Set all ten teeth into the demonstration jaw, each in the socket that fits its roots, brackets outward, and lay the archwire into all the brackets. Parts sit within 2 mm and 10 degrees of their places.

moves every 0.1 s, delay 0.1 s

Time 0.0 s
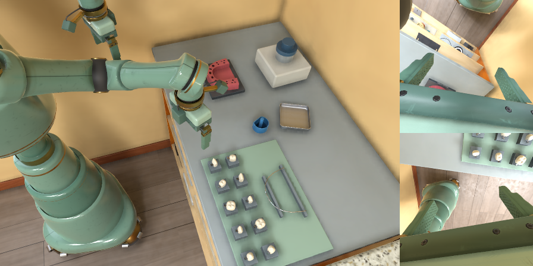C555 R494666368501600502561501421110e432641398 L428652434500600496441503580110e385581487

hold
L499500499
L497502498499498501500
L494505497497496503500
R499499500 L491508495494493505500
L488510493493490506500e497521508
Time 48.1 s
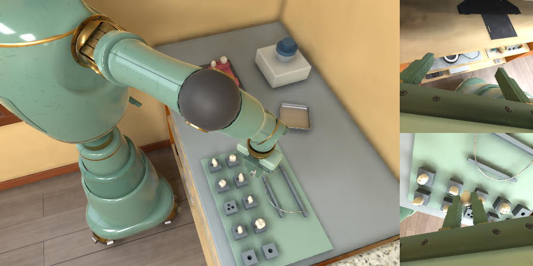C555 R538695358503600501580498440018e503584328 L438745466575564483484493402110e333682465

R492499551500495500500
R492499551501495500500
R493498550501495500500
R493499550500495500500
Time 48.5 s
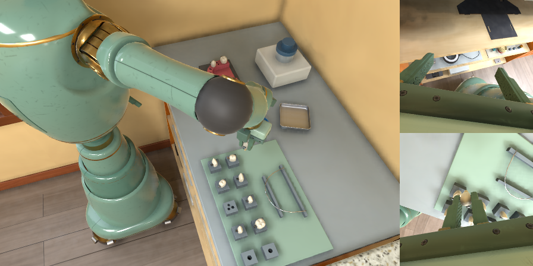C555 R535694380503600501585498447018e509593331 L438745466575564483484493402110e333682465

R492500551500495500500
R492501551500495499500
R491501551500495499500
R490502551500494500500e513553526
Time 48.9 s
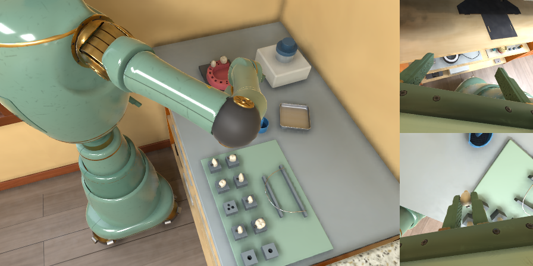C555 R531694402503600501588498453018e516614337 L438744466575564483484493402110e333682465

R491502551500494500500
R492501551500495500500
R491501550500495500500
R492502550500495499500
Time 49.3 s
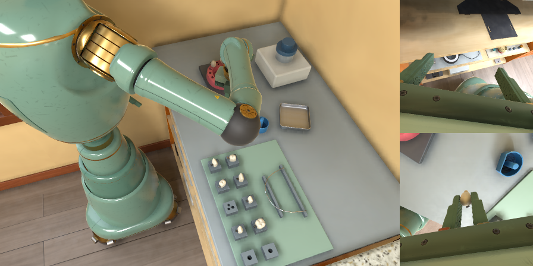C555 R527695425502600501592498461018e520634353 L438745466575564483484493402110e333682465

R492502551500495499500
R493502551500495500500
R494503548500495500500
R494506541500496500500
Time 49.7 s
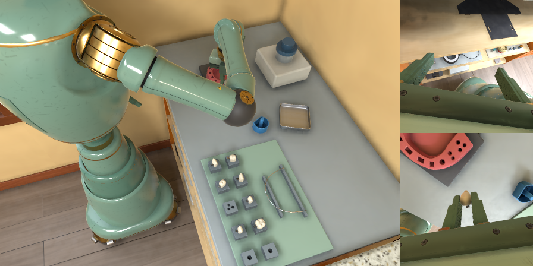C555 R523696447502600500595498468018e521644375 L438745466575564483484493402110e333682465

R494508533501497499500
R496511523501497499500
R497513513
R498512506
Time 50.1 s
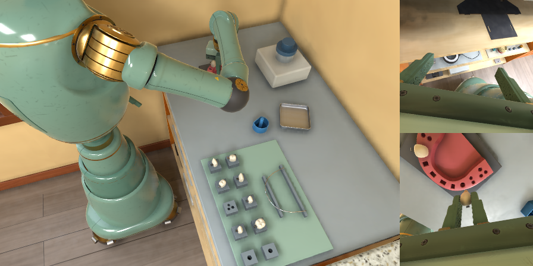C555 R521701458503600501596497472018e519648386 L438745466575564483484493402110e333682465

R499508502
hold
hold
R500500499
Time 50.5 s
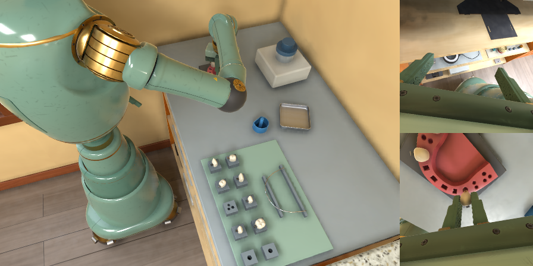C555 R521703458503600501596497472018e518649386 L438744466575564483484493402110e333682465

hold
hold
R500501500
R499504500
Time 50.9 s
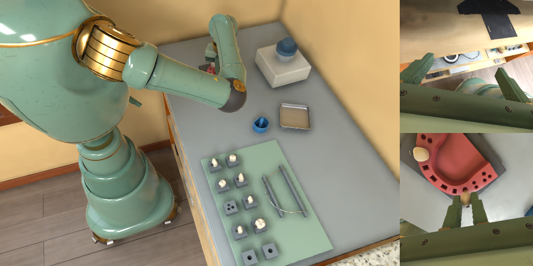C555 R521703458503600501596497472018e518649386 L438744466575564483484493402110e333682465

R499506500
R500506501
R500507500
R500507499
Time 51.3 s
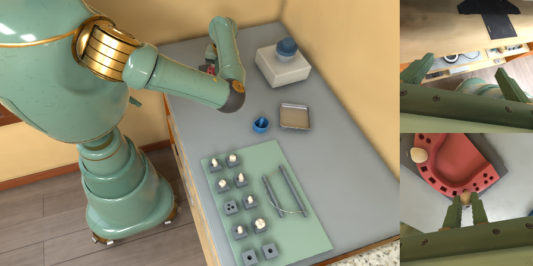C555 R521706458503600501596498472018e517651387 L438745466575564483484493402110e333682465

R500507499
R501507499
R501506499e495505501
R501505500
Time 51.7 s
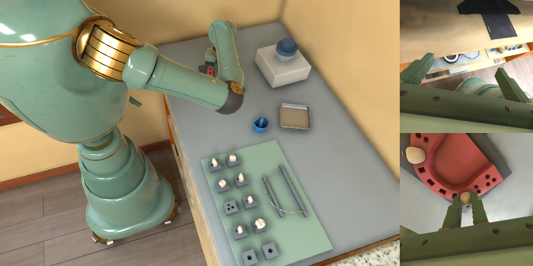C555 R521709458503600501596498472018e516652386 L438745466575564483484493402110e333682465

R501504499
R501502499
hold
hold
R501500499500500500514
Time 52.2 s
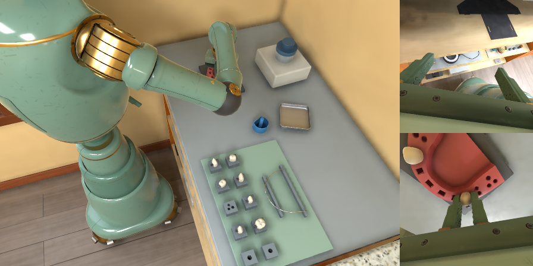C555 R521710458503600501596498472018e515653386 L438744466575564483484493402110e333681465

R501500499500500500510
hold
R500500500
hold
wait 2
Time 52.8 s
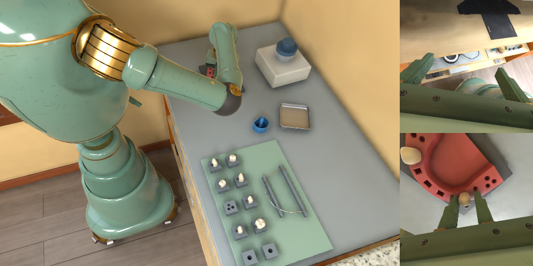C555 R521711458503600501596498472028e515653386 L438744466575564483484493402110e333681465

R499494500
R499488500500500501500
R500481497500500502500
R501478492501502503506
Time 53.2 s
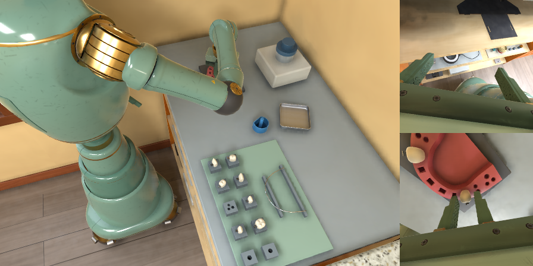C555 R521706458501600501596499472028e517651386 L438745466575564483484493402110e333681465

R503481478501504502500
R505487464500506501500
R506492454500508500500
R507495449500509500500
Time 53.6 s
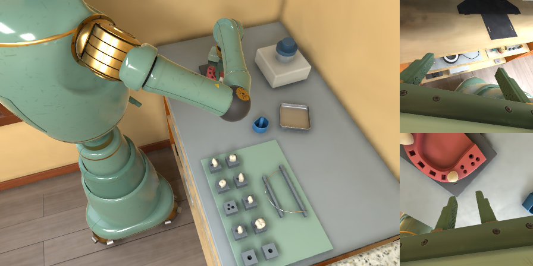C555 R523700444500600503593501463034e520645371 L438745466575564483484493402110e333681465

R507497447499509501500
R507499448499509501503
R507499449500509500500
R506499449500509500503
